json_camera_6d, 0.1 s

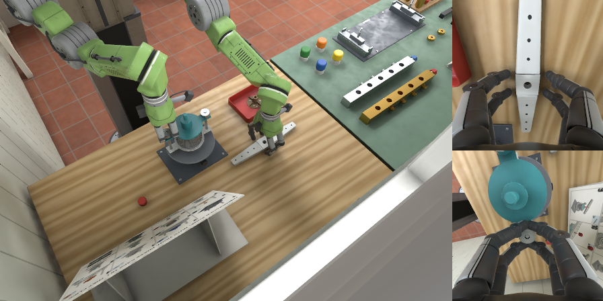R -166 -49 878, 0 52 86, 40 79 -48, 0, tips 20 -4 146, 18 5 146, -18 4 146, -18 -4 146. L 129 -29 1053, 0 52 85, 58 69 -42, 56, tips 18 36 147, 18 -36 147, -18 -36 147, -18 36 147. Base. Camera 901, 0 -52 -85
{"right": {"position": [-0.166, -0.049, 0.878], "rotation": [0.918, -0.340, 0.203, 0.396, 0.785, -0.476], "gripper": 0.000, "thumb": [0.020, -0.004, 0.146], "index": [0.018, 0.005, 0.146], "middle": [-0.018, 0.004, 0.146], "ring": [-0.018, -0.004, 0.146]}, "left": {"position": [0.129, -0.029, 1.053], "rotation": [0.813, -0.498, 0.302, 0.583, 0.693, -0.425], "gripper": 0.056, "thumb": [0.018, 0.036, 0.147], "index": [0.018, -0.036, 0.147], "middle": [-0.018, -0.036, 0.147], "ring": [-0.018, 0.036, 0.147]}, "base": [0.000, 0.000, 0.000]}

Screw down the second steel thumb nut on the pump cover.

{"right": {"position": [-0.167, -0.049, 0.877], "rotation": [0.958, -0.246, 0.145, 0.286, 0.816, -0.503], "gripper": 0.000, "thumb": [0.018, 0.008, 0.140], "index": [0.018, -0.015, 0.136], "middle": [-0.018, -0.013, 0.137], "ring": [-0.018, 0.013, 0.137]}, "left": {"position": [0.129, -0.029, 1.054], "rotation": [0.813, -0.498, 0.302, 0.583, 0.692, -0.426], "gripper": 0.057, "thumb": [0.018, 0.036, 0.147], "index": [0.018, -0.037, 0.146], "middle": [-0.018, -0.036, 0.147], "ring": [-0.018, 0.036, 0.147]}, "base": [0.000, 0.000, 0.000]}
